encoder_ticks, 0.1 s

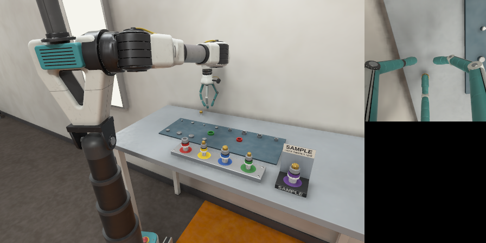R joints 78 42 -88 47 -92 79 68, 669 -378 79, 0 0 -100, -44 90 0, 38, tips 0 -26 200, 22 12 199, -22 13 200. Torso joints 491. Base. Camera -590 -446 561, 89 18 -42, 16 -98 -8
2937,2531,1043,2578,1001,2946,2821,38,0,-26,200,22,12,199,-22,13,200,491,0,0,2048

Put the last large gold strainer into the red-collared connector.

2932,2536,1045,2569,1005,2942,2809,38,0,-26,200,21,13,199,-22,12,200,491,20,38,2049
